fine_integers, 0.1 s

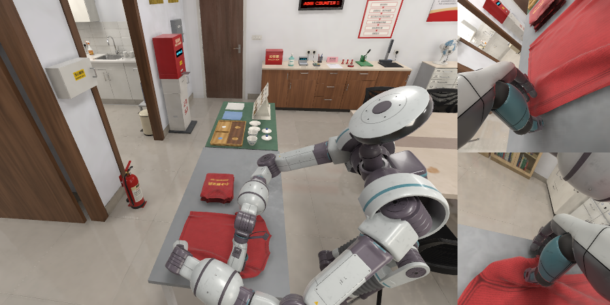R 604 226 30, -2 -4 -100, 37 93 -5, 45, tips 21 25 154, 30 90 155, 6 91 154. L 891 197 28, 26 -2 -97, -27 96 -9, 47, tips 21 -24 153, 30 -92 155, 5 -92 154. Base. Camera 544 809 1075, 13 -82 -55, -99 -14 -2
60418,22572,2950,-5836,-30742,737,4459,2142,2543,15351,2989,9028,15476,591,9054,15447,89129,19707,2760,-4100,28559,-770,4737,2112,-2393,15329,2979,-9184,15470,549,-9156,15441,0,0,0

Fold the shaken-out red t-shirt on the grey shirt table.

60417,22572,2650,-5834,-30741,735,4439,2116,2507,15347,2994,9101,15480,588,9048,15450,89230,19707,2460,-4095,28555,-771,4762,2095,-2335,15328,2982,-9173,15471,546,-9148,15445,3,-1,1
